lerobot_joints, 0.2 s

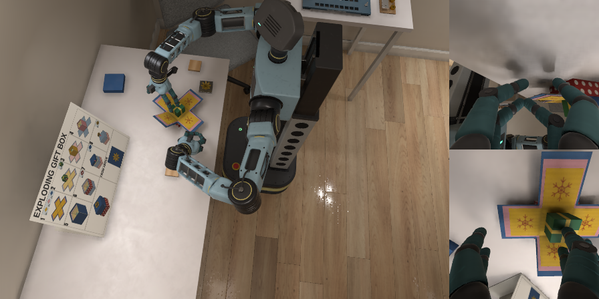R joints 82 -2 -73 70 76 -99 -77, 484 82 890, 3 7 -100, -82 57 1, 112, tips 19 -67 131, 19 66 131, -19 66 131, -19 -66 131. L joints -22 98 4 121 -44 65 -4, 321 226 840, -21 -68 -70, 95 -30 0, 36, tips 19 52 131, 19 -1 126, -19 -6 129, -19 6 129. Torso joints 585. Base. Camera 171 764 2118, 2 -37 -93, -99 -12 2
{"right_j1.pos": 82.5, "right_j2.pos": -1.7, "right_j3.pos": -72.6, "right_j4.pos": 69.7, "right_j5.pos": 76.1, "right_j6.pos": -99.4, "right_j7.pos": -76.9, "right_grip.pos": 100, "right_thumb_x.pos": 18.6, "right_thumb_y.pos": -66.6, "right_thumb_z.pos": 131.2, "right_index_x.pos": 18.6, "right_index_y.pos": 66.3, "right_index_z.pos": 130.7, "right_middle_x.pos": -18.6, "right_middle_y.pos": 65.7, "right_middle_z.pos": 131.2, "right_ring_x.pos": -18.6, "right_ring_y.pos": -66.5, "right_ring_z.pos": 130.9, "left_j1.pos": -21.9, "left_j2.pos": 98.1, "left_j3.pos": 3.5, "left_j4.pos": 120.8, "left_j5.pos": -43.7, "left_j6.pos": 65.2, "left_j7.pos": -4.2, "left_grip.pos": 33, "left_thumb_x.pos": 18.6, "left_thumb_y.pos": 51.7, "left_thumb_z.pos": 131.0, "left_index_x.pos": 18.6, "left_index_y.pos": -0.9, "left_index_z.pos": 126.3, "left_middle_x.pos": -18.6, "left_middle_y.pos": -6.1, "left_middle_z.pos": 129.0, "left_ring_x.pos": -18.6, "left_ring_y.pos": 6.4, "left_ring_z.pos": 128.9, "t1.pos": 584.6, "forward.pos": 0.0, "left.pos": 0.0, "turn_left.pos": 0.0}

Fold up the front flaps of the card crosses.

{"right_j1.pos": 82.4, "right_j2.pos": -1.7, "right_j3.pos": -72.8, "right_j4.pos": 70.0, "right_j5.pos": 75.8, "right_j6.pos": -99.3, "right_j7.pos": -76.7, "right_grip.pos": 100, "right_thumb_x.pos": 18.6, "right_thumb_y.pos": -66.5, "right_thumb_z.pos": 131.2, "right_index_x.pos": 18.6, "right_index_y.pos": 64.5, "right_index_z.pos": 131.2, "right_middle_x.pos": -18.6, "right_middle_y.pos": 65.6, "right_middle_z.pos": 131.5, "right_ring_x.pos": -18.6, "right_ring_y.pos": -66.4, "right_ring_z.pos": 130.9, "left_j1.pos": -21.4, "left_j2.pos": 97.9, "left_j3.pos": 2.4, "left_j4.pos": 123.2, "left_j5.pos": -44.9, "left_j6.pos": 63.2, "left_j7.pos": -2.7, "left_grip.pos": 33, "left_thumb_x.pos": 18.6, "left_thumb_y.pos": 51.2, "left_thumb_z.pos": 131.6, "left_index_x.pos": 18.6, "left_index_y.pos": -1.2, "left_index_z.pos": 126.5, "left_middle_x.pos": -18.6, "left_middle_y.pos": -0.8, "left_middle_z.pos": 126.8, "left_ring_x.pos": -18.6, "left_ring_y.pos": 1.0, "left_ring_z.pos": 126.7, "t1.pos": 584.5, "forward.pos": -0.1, "left.pos": 0.2, "turn_left.pos": 0.0}
